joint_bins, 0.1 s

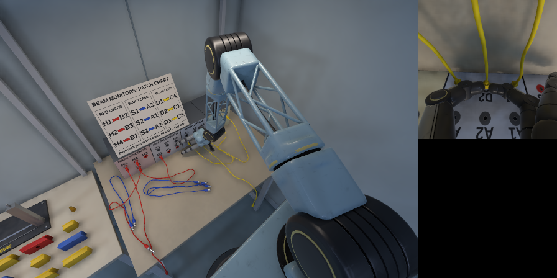R joints 20 74 -2 95 -28 -30 -77, 811 -236 44, 63 -2 -78, 5 100 2, 6, tips 0 -17 159, 30 124 158, 0 12 159, -30 131 151. Torso joints 816. Camera 142 217 952, 51 -42 -75, -64 -77 0

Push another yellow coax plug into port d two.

128 128 128 128 128 128 128 0 128 128 128 128 128 128 128 128 128 128 128 128 128
